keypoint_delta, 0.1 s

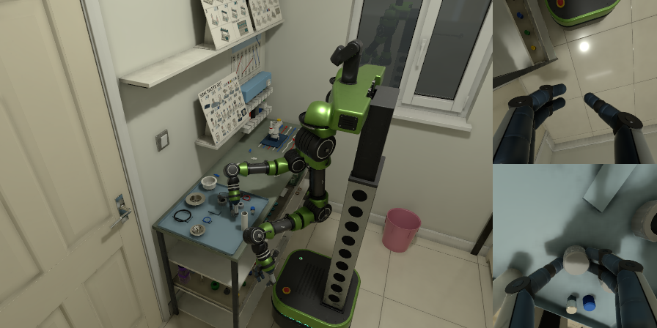R -62 1172 1286, 0 100 3, -23 -3 97, 28, tips 0 -22 144, 12 23 147, -12 23 146. L 80 1217 894, 0 100 0, 68 0 -73, 26, tips 0 22 146, 12 -21 146, -12 -21 146. Base. Camera 1980, 0 56 83, 100 0 0

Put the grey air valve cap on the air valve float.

R500500500496500515503500486t500519492i500484494m500484494 L500500500497500503503500497i500500500m500500500 B500500500
